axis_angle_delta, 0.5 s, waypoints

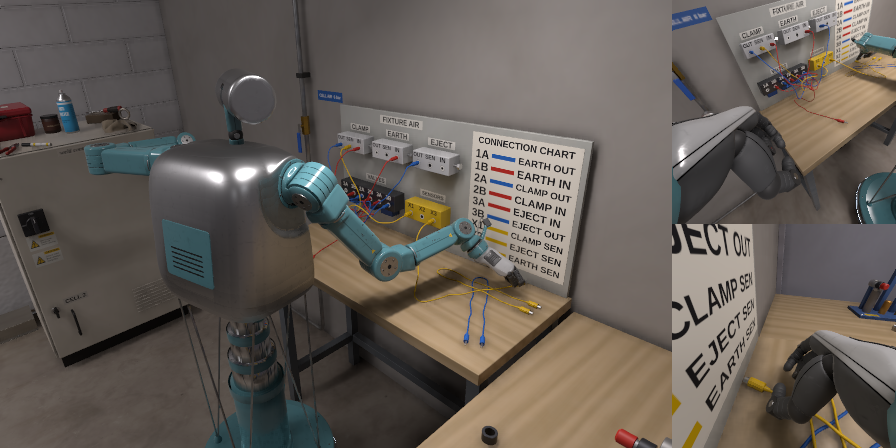R 510 -614 30, 48 -30 -82, -53 -85 0, 13, tips 17 27 106, 17 66 108, 6 44 74. L 312 353 230, -18 -38 -91, -91 42 0, 8, tips 18 -30 107, 18 -63 108, 6 -43 74. Base. Camera -753 -905 790, 73 54 -41, 57 -82 -6

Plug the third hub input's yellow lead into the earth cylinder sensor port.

right position: 3.0 -1.3 -2.0; rotation: -0.02 0.01 -1.00 1.7; gripper: 1.3; thumb: 0.0 0.0 0.0; index: 0.0 0.0 0.0; middle: 0.0 0.0 0.0
left position: 0.0 0.0 0.0; gripper: 0.8; thumb: 0.0 0.0 0.0; index: 0.0 0.0 0.0; middle: 0.0 0.0 0.0
